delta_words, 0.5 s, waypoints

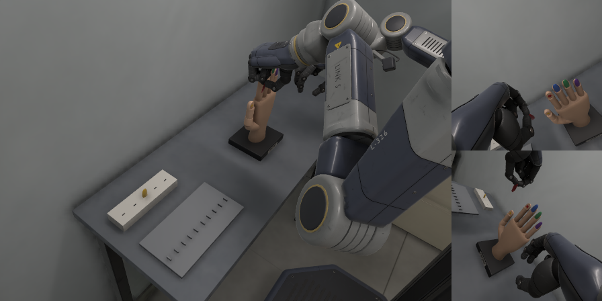R 262 483 752, -28 96 3, -96 -28 1, 30, tips 15 24 124, 24 69 125, 6 69 125, -10 40 66, -21 39 59. L 116 405 625, -8 99 13, 81 14 -57, 0, tips 17 -39 106, 20 -51 108, 6 -45 63, -10 -43 56, -22 -41 51. Base. Camera 650, 6 69 72, 100 -9 0

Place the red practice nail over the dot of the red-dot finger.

R right 0 tipaway 0 open 1t500500500i500501500m500500500r500500500l500500500 L right 11 down 4 away 58 cw 1 open 1t500496498i500503498m500500500r500500500l501501501 B500500500
